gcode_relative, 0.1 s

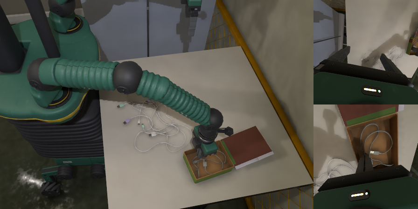R 609 -356 799, 0 0 -100, 27 -96 0, 2. L 584 82 1103, 0 0 -100, 0 -100 0, 110. Base. Camera 389 -831 1809, 5 59 -81, 100 -6 2

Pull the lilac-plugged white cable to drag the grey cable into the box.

T1 G91 G1 X0.2 Y-1.5 Z0.0 A-0.2 B-0.1 C0.0 S17.9
